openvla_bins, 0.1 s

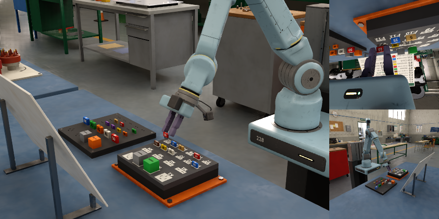R 18 60 1158, -43 90 -1, 60 28 -75, 18. Base. Camera 537, -2 -94 -35

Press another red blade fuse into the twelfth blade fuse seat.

128 128 128 128 128 128 0 128 128 128
